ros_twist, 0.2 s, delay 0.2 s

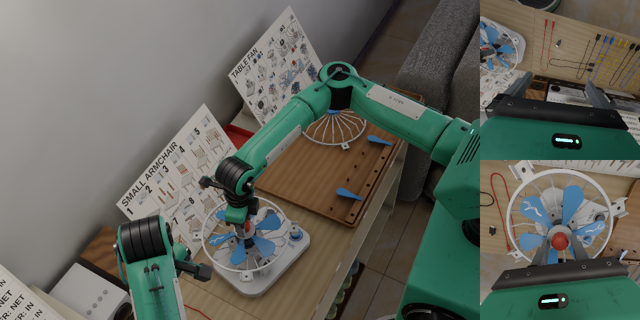R 572 22 209, 0 0 -100, 23 -97 0, 44. L 537 335 428, 0 0 -100, 0 100 0, 110. Base. Camera 140 598 1322, 37 -53 -76, -87 -47 -10

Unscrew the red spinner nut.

right_twist: {linear: {x: 0.000, y: 0.001, z: -0.002}, angular: {x: -0.01, y: 0.00, z: -1.90}}
right_gripper: {position: 0.044}
left_twist: {linear: {x: 0.000, y: 0.000, z: 0.000}, angular: {x: 0.00, y: 0.00, z: 0.00}}
left_gripper: {position: 0.110}
cmd_vel: {linear: {x: 0.000, y: 0.000}, angular: {z: 0.00}}
